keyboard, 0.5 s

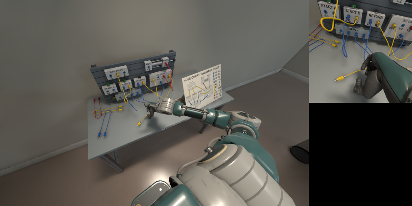R -49 579 417, -42 90 -11, -18 4 98, 13, tips 17 27 107, 17 67 108, 6 43 74, -10 40 66, -21 40 59. Base. Head -32 48. Camera 1451, 0 74 67, 100 0 0

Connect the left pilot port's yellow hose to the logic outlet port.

> a23 f47 s7 i1 q33 j1
